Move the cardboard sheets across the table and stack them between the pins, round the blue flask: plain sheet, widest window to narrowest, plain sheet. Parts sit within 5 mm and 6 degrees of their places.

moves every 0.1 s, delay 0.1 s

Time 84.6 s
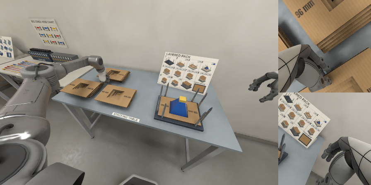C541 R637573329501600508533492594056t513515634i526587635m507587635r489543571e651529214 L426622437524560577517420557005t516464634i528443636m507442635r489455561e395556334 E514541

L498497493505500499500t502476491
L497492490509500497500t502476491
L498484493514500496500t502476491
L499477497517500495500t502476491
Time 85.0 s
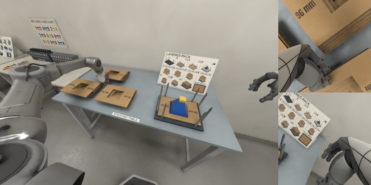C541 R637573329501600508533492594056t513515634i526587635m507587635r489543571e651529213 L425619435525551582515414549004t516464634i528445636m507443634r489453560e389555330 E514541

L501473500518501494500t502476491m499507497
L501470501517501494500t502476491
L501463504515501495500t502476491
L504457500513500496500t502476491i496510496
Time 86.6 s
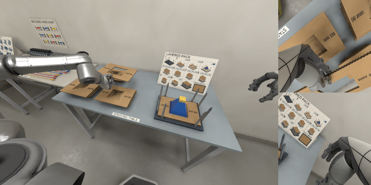C541 R637573329501600508533492594056t513515634i526587635m507587635r489543571e651530214 L453589387529513595504401512002t516464634i527447635m507444634r489453560e368535308 E514541

L540495462501500499500t501476491
L542495464502500499500t501476491e528508534
L544494466t501476491e538508540
L546494468502500500500t501476491e547510544
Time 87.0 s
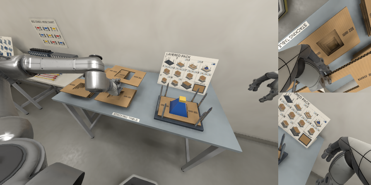C541 R637573329501600508533492594056t513515634i526587635m507587635r489543571e651530214 L470587371529510595503401510002t516464634i527447635m507444634r489453560e376538318 E514541

L547495470503499499500t501476491m499505498e554511545
Re500500502 L548496471t501476491
L549497473502500500500t501476491
L550497475502500500500t501476490
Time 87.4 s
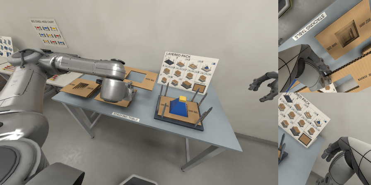C541 R637573329501600508533492594056t513515634i526587635m507587635r489543571e651529214 L490584358529507595502400507002t516463634i527447635m506444634r489453560e398541336 E514541

L550499477t501476490
L550500479t501476491e574498518
L551501480t501476491e575478510
L551501480t501476491e574467502
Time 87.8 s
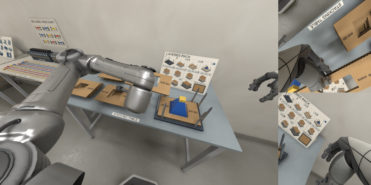C541 R637573329501600508533492594056t513515634i526587635m507587635r489543571e651529214 L511584349529506596502400506002t516463634i527446636m506444634r489453560e429544347 E514541

L550501481t501476491e569470495
L550501481500501499500t500476491e566476489
L550501482500501499500t500476491e558489489
L550501481t500476491e556495486
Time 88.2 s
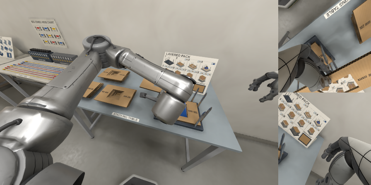C541 R637573329501600508533492594056t513515634i526587635m507587635r489543571e650529214 L534585341529505596501400505002t516463634i527446636m506444634r489453560e460532346 E514541

L550501481t500476491i495511495e554490481
L548500482t500476491e550493479
L542500483501501499500t500476491
L532500487t500476491
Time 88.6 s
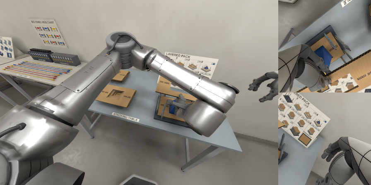C541 R637573329501600508533492594056t513515634i526587635m507587635r489543571e650529214 L555586334528505596501400505002t516463634i525446636m506444634r489453560e483528338 E514541

L516500493t500476491
Lt499477491
Lt499477491
Lt499477491m500505498
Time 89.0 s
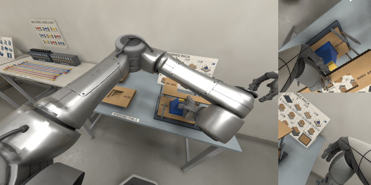C541 R637573329501600508533492594056t513515634i526587635m507587635r489543571e650529214 L561586331529504596501400504002t516463634i525446636m506444634r489453560e491530334 E514541

R499499499 Lt499477491
Lt499477491
L499501499496499501500t498477491
L499504499491498501500t498477491
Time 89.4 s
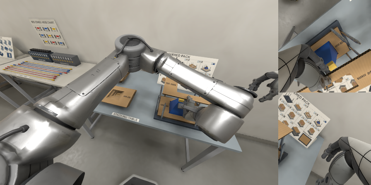C541 R637573329501600508533492594056t513515634i526587635m507587635r489543571e650529214 L561587331529505596501400505002t516463634i525446636m506444634r489453560e491530335 E514541

L498510499491497501500t498477491
L498517499493498501500t498477491i498511495
L499523498496499501500t498477491
L499526499t497477491
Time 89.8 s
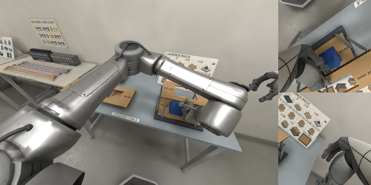C541 R637573329501600508533492594056t513515634i526587635m507587635r489543571e651529214 L561593331526517595503401517002t516463634i526446635m506444634r489453560e490534336 E514541

L499533499499500500500t497477491
L498539499498500500500t497477491i497510496
L498543499497500500500t497477491
L498545499497500500500t497477491e503528500
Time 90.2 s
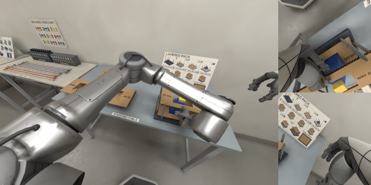C541 R637573329501600508533492594056t513515634i526587635m507587635r489543571e650529214 L561608331525519595503402519002t516463634i527446635m506444634r489453560e491544337 E514541

L499539499t497477491
L499529498t497477491
L499516499499501500500t497477491
L498505499t496477491
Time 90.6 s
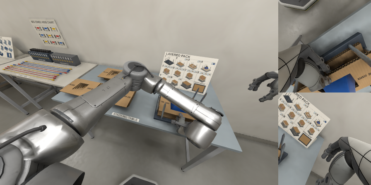C541 R637573329501600508533492594056t513515634i526587635m507587635r489543571e650529214 L561623331525521595503402521002t516463634i527446635m506444635r489453560e493554336 E514541

Lt496477491
Lt496477491
Lt496477491
Lt496477491
Lt496477491
L498499500t496477491
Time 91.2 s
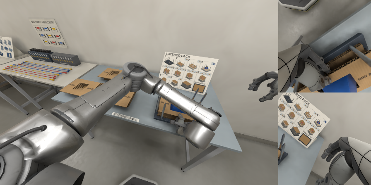C541 R637573329501600508533492594056t513515634i526587635m507587635r489543571e650529214 L561624331526522594503402522002t516463634i527446636m506444635r489453560e492555336 E514541

Lt496477491
Lt496477491
Lt496477491
Lt496477491
L499498499499500501500t497485495i497507498m500503499
L499497500494500502500t499496499i499502500m500501500
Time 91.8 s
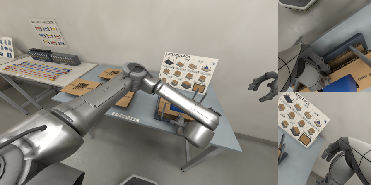C541 R637573329501600508533492594056t513515634i526587635m507587635r489543571e650529214 L561624331526522594504402522002t516463634i527446636m506444635r489453560e492555336 E514541

L499496501489501504500t500501500i500500499m500499500
L498496501487501504500i501499500
L498497500487502504500t500500499i501496501m500499500
L499498500488502504500i500498500m500498500
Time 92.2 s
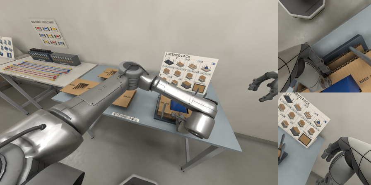C541 R637573329501600508533492594056t513515634i526587635m507587635r489543571e650529214 L561623331525538589509407536006t516467635i526446636m506443635r489453560e488554338 E514541

L499499500488502504500t500501500i501493501m500496500
L498500499488501504500t499505500i501486499m500491500r500502504
L498500497489501504500t499508500i501479497m500488501r500503507
L497500493t499509499i499486497m500487500r500503507
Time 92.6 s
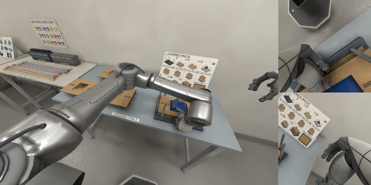C541 R637573329501600508533492594056t513515634i526587635m507587635r489543571e650529214 L561624331524554580516416552017t515470634i527437636m506436635r489455563e484556340 E514541

L494498486t499508500i499488500m500489500r500501506
L491497478500500500500t499504500i499495502r500500504
L484495476499500500500t500501500
L469492485498500500500t500498500
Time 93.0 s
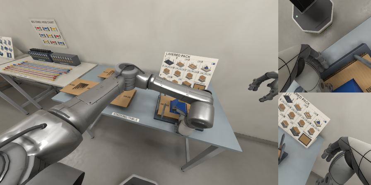C541 R637573329501600508533492594056t513515634i526587635m507587635r489543571e650529214 L558624324524558578517418555040t514479634i526422635m506423635r489456570e484557340 E514541

L455488496497500501500r500500501
L449486507
L448486513
L448486516e448486512
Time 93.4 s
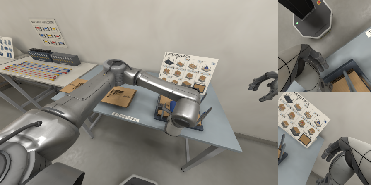C541 R637573329501600508533492594056t513515634i526587635m507587635r489543571e651529214 L540619323524560576518420557038t514477634i526422636m506422635r489456571e471554345 E514541

L449485517e447484508
L450486519
L450487522
L451489526
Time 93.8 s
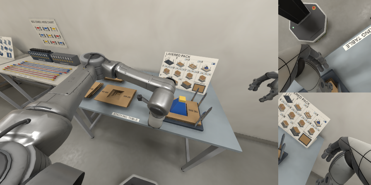C541 R637573329501600508533492594056t513515634i526587635m507587635r489543571e651529214 L519613331524560576518420557038t514477634i526422636m506422635r489456571e448548349 E514541

L453491529
L455493532
L457495534e442491485
L460497537e448490482
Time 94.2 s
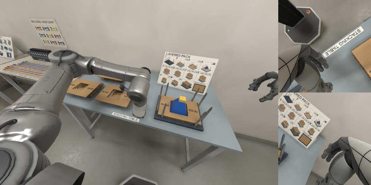C541 R637573329501600508533492594056t513515634i526587635m507587635r489543571e651529214 L500610344524560576518420557038t514477634i526422636m506422635r489456571e422544346 E514541

L462498539500499500500
L463499540
L463498540
L462500540
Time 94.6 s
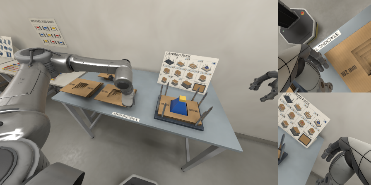C541 R637572329501600508533492594056t513515634i526587635m507587635r489543571e651529214 L484609361523561576518420558038t514477634i526422636m506422635r489456571e401541337 E514541

L462499540
L463499540
L463499540e482498487
L463499540e487498490
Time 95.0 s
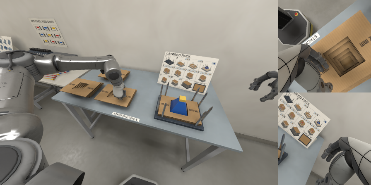C541 R637572329501600508533492594056t513515634i526587635m507587635r489543571e651529214 L469609379523561576518421558038t514477634i526422636m506422635r489456571e389541330 E514541

L463498540
L463500539
L464499540
L464499540
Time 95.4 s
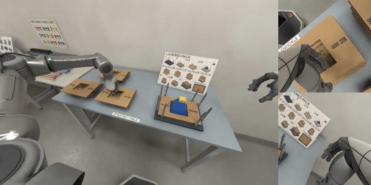C541 R637574329501600508533492594056t513515634i526587635m507587635r489543571e651529214 L453610396523561576518421558038t514477634i526422636m506422635r489456571e383542325 E514541

L464499539
L465500539
L466501540
L467502542
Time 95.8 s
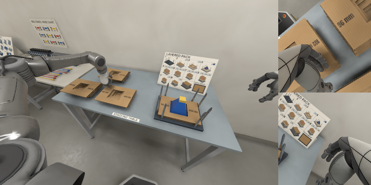C541 R637573329501600508533492594056t513515634i526587635m507587635r489543571e651529214 L438610414524561576518421558038t514477634i526422636m506422635r489456571e382544325 E514541

L469502541
L474503536
L481503527
L491501514
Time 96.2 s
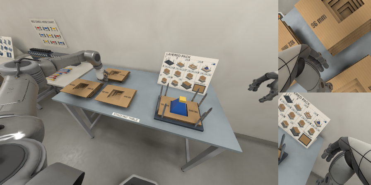C541 R637573329501600508533492594056t513515634i526587635m507587635r489543571e651529214 L426611430524561576518421558038t514477634i526422636m506422635r489456571e387549329 E514541

hold
hold
L501499498
hold
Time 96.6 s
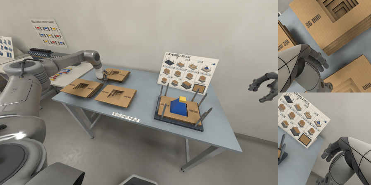C541 R637573329501600508533492594056t513515634i526587635m507587635r489543571e651529214 L424611433523560576518420558038t514477634i526422636m506422635r489456571e389550331 E514541

hold
L501500499
L502500499
hold
hold
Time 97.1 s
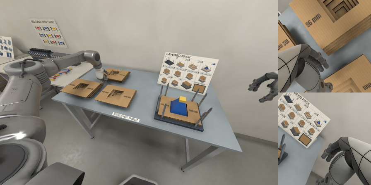C541 R637573329501600508533492594056t513515634i526587635m507587635r489543571e651529214 L425612433523560576518420558038t514477634i526422636m506422635r489456571e389550331 E514541

L502510504i500502500
L505521510500501500500t501496500i500505500m500504500
L507525511t501495500i500506500
L506520510i500506500m500504500
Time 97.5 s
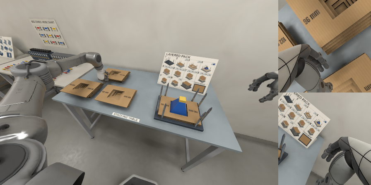C541 R637573329501600508533492594056t513515634i526587635m507587635r489543571e651529214 L426616435524560576518420558035t514476634i526425636m506423635r489456571e392553333 E514541

L504514508t501496500i500506499m500504500
L502508506t501496500i500506499m500504500
L501503502t501496500i500505500m500504500
Lt501496500i500504500m500504500
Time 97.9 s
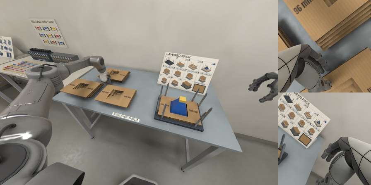C541 R637573329501600508533492594056t513515634i526587635m507587635r489543571e651529213 L428623439524560576518420558023t515470634i526433635m506429635r489456571e398558336 E514541

Lt501496500i500504500m500504500
Lt501496500i500505500m500504500
Lt500501500i500504500m500504500
Li500505500m500504500
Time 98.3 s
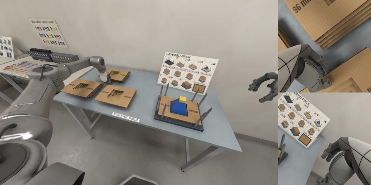C541 R637573329501600508533492594056t513515634i526587635m507587635r489543571e651529214 L428624439524560576518420558013t516466634i526438635m506434635r489456571e398558336 E514541

Li500505500m500505500
Li500499500m500505500
L500499499i500498500m500505500
Lm500505500
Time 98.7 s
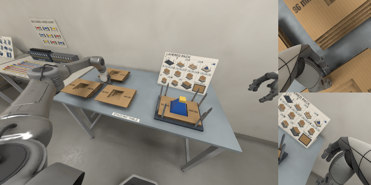C541 R637573329501600508533492594056t513515634i526587635m507587635r489543571e651529214 L428624439524560576518420558011t515468634i526442636m506440635r489456571e398558336 E514541

Lt501494499i499504499m500501499
Lt501485496i498508497m500504496r500500497
Lt502478493i497511496m500508495
Lt502479493i498511496m499510495r500500497
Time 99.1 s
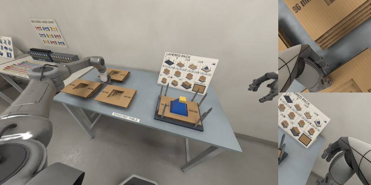C541 R637573329501600508533492594056t513515634i526587635m507587635r489543571e651529214 L428624439524560576518420558007t516465634i525442635m507442635r489456571e398558336 E514541

Lt502479493i498512496m499511495r500500497
L499498499t501480493r500500497
Lt501479493r500500497
Lt502479492r500499497
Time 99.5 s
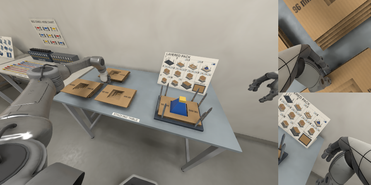C541 R637573329501600508533492594056t513515634i526587635m507587635r489543571e651529214 L428624439524560576518420557005t516464634i526443636m507443635r489456566e398558336 E514541

Lt502479492r500499497
L500499498t502479493r500499497
L499498496502500499500t501479493
L497496491506500498500t501479493r500499498
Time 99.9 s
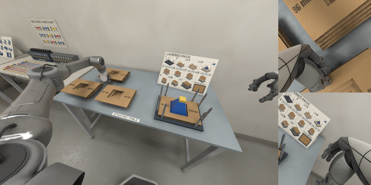C541 R637573329501600508533492594056t513515634i526587635m507587635r489543571e651529214 L428623439524560576518420557005t516464634i526443636m507443635r489455562e398558336 E514541

L496490491511500497500t502479493
L498482494516500495500t502479492m499509495r500499499
L500475498518501494500t502479492
L500473500518501494500t502477492i497511496m499509496
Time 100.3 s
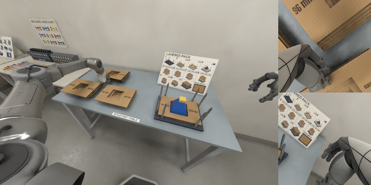C541 R637573329501600508533492594056t513515634i526587635m507587635r489543571e651529213 L427619437526547585514412545003t516464634i526445635m507444634r489454560e388556330 E514541

L501468502517500494500t502477492e484490488
L502460504515500495500t502477492
L506457495511501496500t502476491i497509496m498507497
L513465476507501498500t502476491
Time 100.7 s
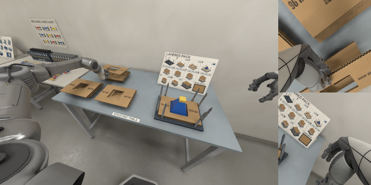C541 R637573329501600508533492594056t513515634i526587635m507587635r489543571e651529214 L428605439529523593507403522002t516464634i526447635m508446633r489454560e380551323 E514541

L517478460504500499500t502476491
L520487452t502476491
L521492449t502476491m500506498
L521493448500500500500t502476491
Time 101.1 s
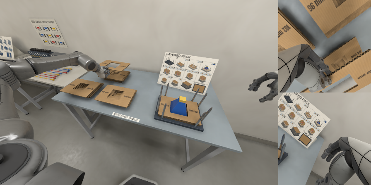C541 R637573329501600508533492594056t513515634i526587635m507587635r489543571e651529214 L435594425529515594505401514002t516464634i525447635m506446634r489454560e373543316 E514541

L521494448t502476491
L521494448t501476491
L522494449500500500500t501476491
L525494451t501476491e499492497
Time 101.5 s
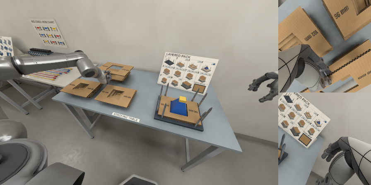C541 R637573329501600508533492594056t513515634i526587635m507587635r489543571e651529214 L443591403529514595504401514002t516464634i525447635m506446634r489454560e368537309 E514541

L529493453501500499500t501476491
L533493455t501476491
L537494458501500500500t501476491
L540494462501500500500t501476491m500506497
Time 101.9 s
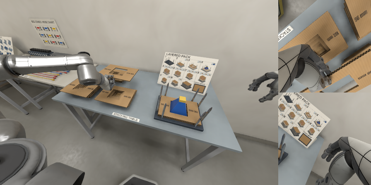C541 R637573329501600508533492594056t513515634i526587635m507587635r489543571e651529214 L455588383529513595503401512002t516464634i525447635m506446634r489454560e369535309 E514541

L543494464502500499500t501476491e531508536
L545494466502499499500t501476491e539508542
L546494468502499499500t501476491e549511545
L547495470502500499500t501476491e556510544
